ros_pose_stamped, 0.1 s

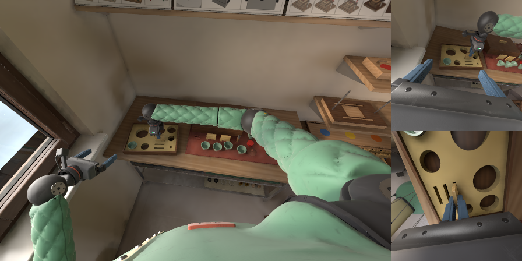R 731 79 84, 0 0 -100, 97 -24 0, 7. L 532 297 286, 78 -37 -50, -43 -90 0, 110. Base. Head -13 52. Camera 134 -15 865, 59 -14 -79, -22 -97 0
right_pose: {position: {x: 0.7308, y: 0.0793, z: 0.0840}, orientation: {x: -0.788, y: -0.615, z: -0.002, w: 0.000}}
right_gripper: {position: 0.0070}
left_pose: {position: {x: 0.5318, y: 0.2968, z: 0.2860}, orientation: {x: 0.846, y: -0.193, z: 0.485, w: 0.111}}
left_gripper: {position: 0.1100}
base: {forward: 0.0000, left: 0.0000, turn_left: 0.000}
head: {pan: -0.226, tilt: 0.909}

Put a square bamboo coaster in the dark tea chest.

right_pose: {position: {x: 0.7308, y: 0.0806, z: 0.0835}, orientation: {x: -0.788, y: -0.615, z: -0.002, w: 0.001}}
right_gripper: {position: 0.0048}
left_pose: {position: {x: 0.5317, y: 0.2969, z: 0.2860}, orientation: {x: 0.845, y: -0.193, z: 0.486, w: 0.111}}
base: {forward: 0.0000, left: 0.0001, turn_left: 0.000}
head: {pan: -0.224, tilt: 0.908}
